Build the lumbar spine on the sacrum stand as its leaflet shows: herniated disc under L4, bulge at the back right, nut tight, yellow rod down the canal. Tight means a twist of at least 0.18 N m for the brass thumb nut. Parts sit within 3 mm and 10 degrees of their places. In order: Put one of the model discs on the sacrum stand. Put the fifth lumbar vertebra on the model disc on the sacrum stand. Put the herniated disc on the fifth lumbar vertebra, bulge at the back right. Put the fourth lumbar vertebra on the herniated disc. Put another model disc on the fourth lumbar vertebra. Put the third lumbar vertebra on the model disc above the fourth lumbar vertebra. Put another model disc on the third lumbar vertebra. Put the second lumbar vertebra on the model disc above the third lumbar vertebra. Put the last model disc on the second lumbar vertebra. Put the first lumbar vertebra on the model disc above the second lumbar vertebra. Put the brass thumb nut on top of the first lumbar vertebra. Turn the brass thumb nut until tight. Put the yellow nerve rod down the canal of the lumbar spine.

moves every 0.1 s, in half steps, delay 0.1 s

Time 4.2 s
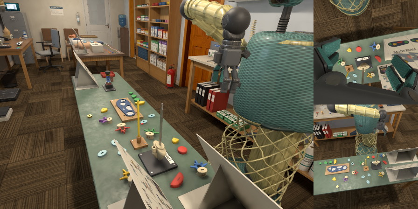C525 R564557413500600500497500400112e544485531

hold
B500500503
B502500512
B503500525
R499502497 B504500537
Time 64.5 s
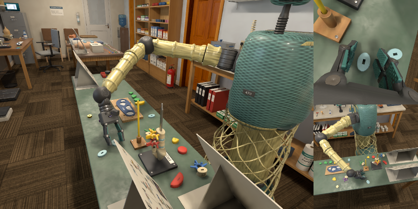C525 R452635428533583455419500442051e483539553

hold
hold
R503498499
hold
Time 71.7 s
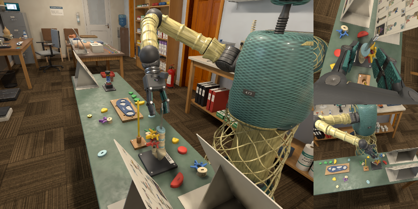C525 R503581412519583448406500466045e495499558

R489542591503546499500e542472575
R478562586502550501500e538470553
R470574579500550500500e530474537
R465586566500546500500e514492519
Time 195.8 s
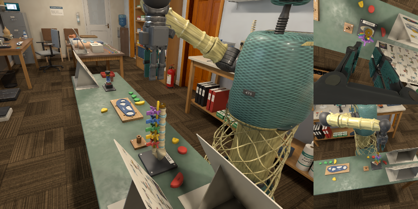C525 R497542398499600500545500411030e496490518

R508580501
R507576499
R505562498
R500548500
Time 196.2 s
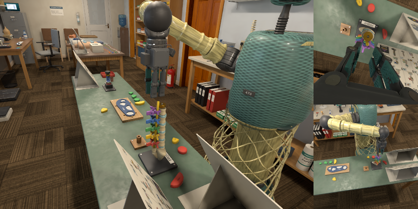C525 R499558398500600500545500411030e493495518

R500530500
R500520500
hold
hold
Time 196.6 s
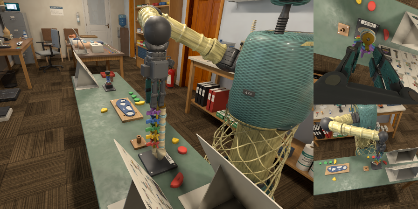C525 R499566398500600500545500411030e491498517

R502498501500500500470
hold
hold
hold
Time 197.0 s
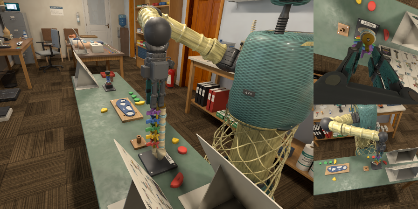C525 R499566398500600500545500411016e491498517

hold
hold
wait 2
R496498498
R492496499
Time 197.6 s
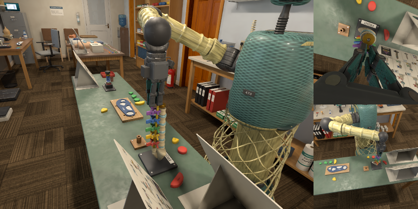C525 R499566398500600500545500411008e491498517

R489498500
R491500500
R496500500
hold
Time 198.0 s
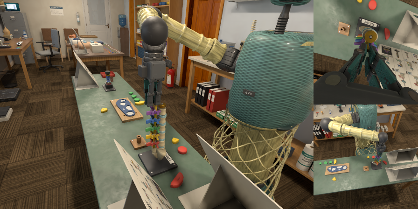C525 R497566398500600500545500411008e491499518

hold
R500502500
R500508500
R502510501
R500500500
hold
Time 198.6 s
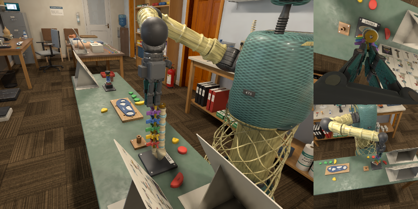C525 R497566398500600500545500411008e491499518

hold
hold
R503500499
hold
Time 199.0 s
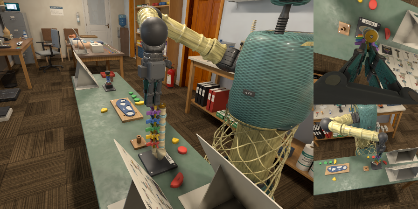C525 R496566398500600500545500411008e491499518

R502500501500500500514
R502500501500500500506
hold
hold
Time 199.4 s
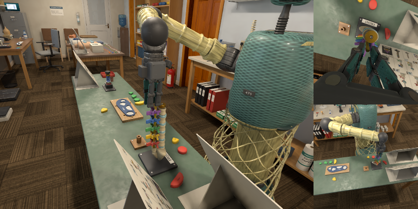C525 R497566398500600500545500411019e491499518

R501500498500500500512
hold
hold
R500498500
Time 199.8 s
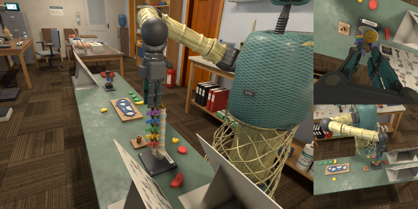C525 R497566398500600500545500411026e491499517

hold
hold
hold
hold
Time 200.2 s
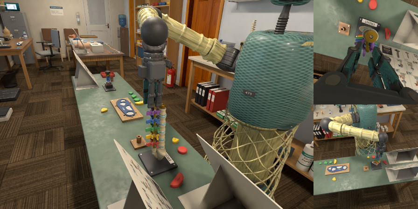C525 R497566398500600500545500411026e491499518

hold
R502488501
R502474501
R500450500
R500430500500500500514
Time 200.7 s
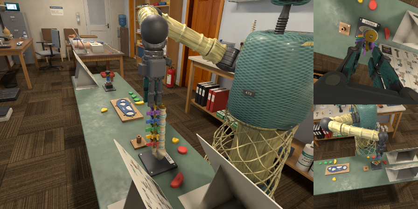C525 R497565398500600500545500411026e491498518

R500416500
R500412500
R501424498
R503442499
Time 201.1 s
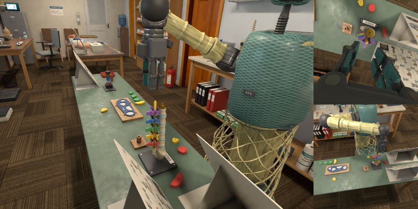C525 R496547398500600500545500411040e494492518

R502466501
R500480500
R500490500
hold
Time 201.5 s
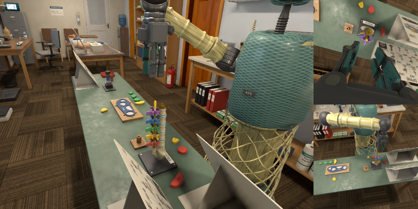C525 R496538398500600500545500411040e496488518

hold
hold
hold
hold
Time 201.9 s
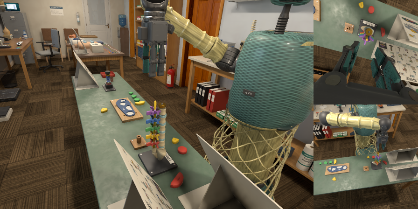C525 R496537398500600500545500411040e496488518

hold
hold
hold
hold
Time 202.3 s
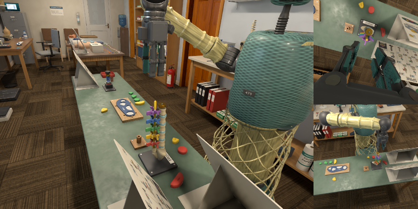C525 R496537398500600500545500411040e496488518

done
